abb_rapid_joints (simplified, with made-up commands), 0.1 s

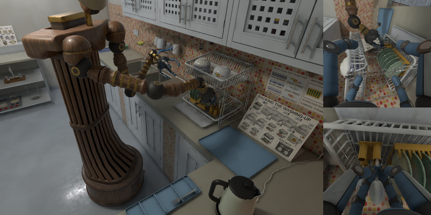R joints 1 76 -93 61 69 -45 -30, 858 255 139, 38 45 -81, -18 89 41, 5, tips 0 -10 179, 10 2 179, 1 15 179, -14 -2 179. L joints 62 5 -3 135 81 -106 10, 498 412 322, 78 -55 -32, -61 -53 -59, 130, tips 0 75 179, 74 0 179, 0 -75 179, -74 0 179. Torso joints 405. Base. Camera 799 -1179 980, -20 82 -54, 97 24 0
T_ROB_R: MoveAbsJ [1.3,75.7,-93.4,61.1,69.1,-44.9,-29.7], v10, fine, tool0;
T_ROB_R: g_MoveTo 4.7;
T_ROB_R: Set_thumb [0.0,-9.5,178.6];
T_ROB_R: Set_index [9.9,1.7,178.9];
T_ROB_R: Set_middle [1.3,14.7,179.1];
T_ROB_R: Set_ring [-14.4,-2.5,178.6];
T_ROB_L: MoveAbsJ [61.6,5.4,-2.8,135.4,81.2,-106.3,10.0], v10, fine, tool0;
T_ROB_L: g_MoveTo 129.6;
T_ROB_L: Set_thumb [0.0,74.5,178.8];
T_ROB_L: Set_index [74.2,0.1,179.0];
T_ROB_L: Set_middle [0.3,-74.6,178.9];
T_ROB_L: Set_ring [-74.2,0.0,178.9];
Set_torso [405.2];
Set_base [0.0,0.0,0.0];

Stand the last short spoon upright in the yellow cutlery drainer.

T_ROB_R: MoveAbsJ [0.2,75.5,-93.2,59.2,70.2,-45.8,-31.1], v80, fine, tool0;
T_ROB_R: g_MoveTo 0.0;
T_ROB_R: Set_thumb [0.0,-4.5,175.6];
T_ROB_R: Set_index [0.9,0.5,173.7];
T_ROB_R: Set_middle [0.0,3.7,173.1];
T_ROB_R: Set_ring [-6.3,0.4,174.2];
T_ROB_L: g_MoveTo 130.1;
T_ROB_L: Set_thumb [0.0,74.8,178.8];
T_ROB_L: Set_index [74.9,0.1,179.0];
T_ROB_L: Set_middle [0.3,-75.0,178.9];
T_ROB_L: Set_ring [-74.9,0.0,178.9];
Set_base [0.0,-0.1,0.0];
